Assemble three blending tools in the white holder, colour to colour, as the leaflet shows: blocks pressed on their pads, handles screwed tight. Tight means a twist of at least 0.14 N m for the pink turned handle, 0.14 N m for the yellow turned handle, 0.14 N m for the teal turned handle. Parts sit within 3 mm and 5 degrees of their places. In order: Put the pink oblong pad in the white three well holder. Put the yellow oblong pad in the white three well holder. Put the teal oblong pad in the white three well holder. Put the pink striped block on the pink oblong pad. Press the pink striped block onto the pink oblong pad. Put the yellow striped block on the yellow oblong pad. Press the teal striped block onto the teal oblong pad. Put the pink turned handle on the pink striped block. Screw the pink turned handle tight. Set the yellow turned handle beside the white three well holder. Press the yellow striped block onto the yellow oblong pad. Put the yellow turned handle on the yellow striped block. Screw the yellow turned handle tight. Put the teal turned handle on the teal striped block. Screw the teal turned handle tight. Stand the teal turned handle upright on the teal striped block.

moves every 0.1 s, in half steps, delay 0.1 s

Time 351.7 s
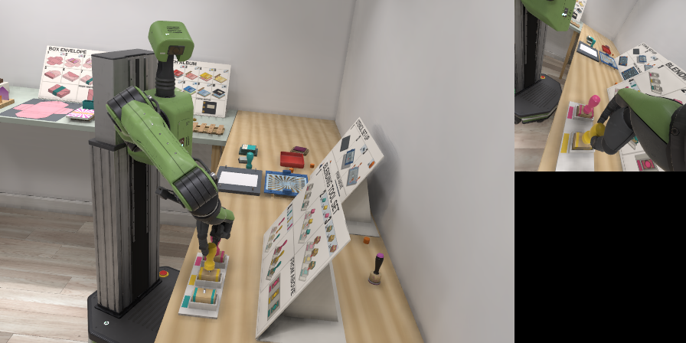C522 R488639470497600501545500589013t515527624i515565625m507545562r489543555e436569496

R501506501
R501508501
R501506501
R500506500
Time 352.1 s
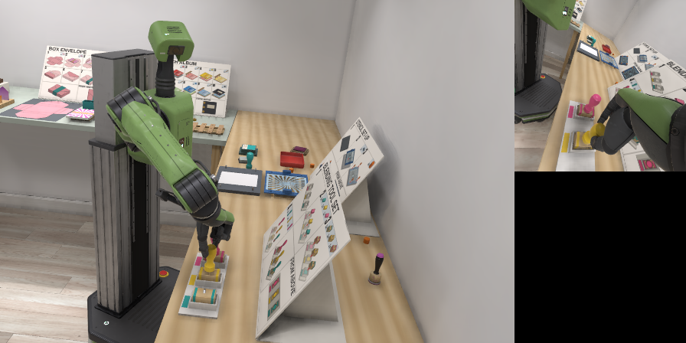C522 R488640470497600501545500589013t515527624i515565625m507545562r489543555e437569496

hold
Rt502512497
R500500500500500500500
hold
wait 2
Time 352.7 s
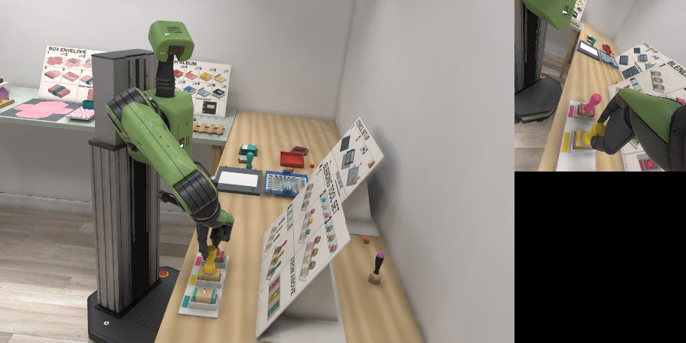C522 R488641470497600501545500589013t515527624i515566625m507545562r489543555e437570495

hold
R500500500
Rt501507498i501493498m500500501r500500501
Rt500496500i500504500m500500502r500499502
Rt498495500i501505500m500500503
Rt493497500i506503500r500499502
Rt487502500i512498500m500500502r500500502
